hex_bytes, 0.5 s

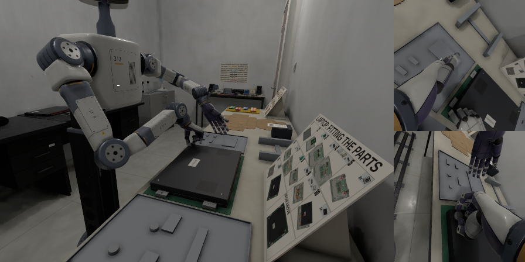R -10 357 896, 2 100 1, 76 -3 65, 5, tips 8 33 107, 26 61 109, 6 45 69, -10 42 63, -22 41 57. L 105 270 966, 1 50 -86, -70 -61 -37, 30, tips 56 -104 74, 27 -143 97, 4 -154 102, -18 -145 97, -40 -123 85. Base. Camera 380, 1 30 95, 100 -3 0

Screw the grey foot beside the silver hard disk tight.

800800800800800800FEE85E7F07F57D380C7FD800800800800800800800800800800800800800800800B15800800800800800800800800800800800800800800800800800800
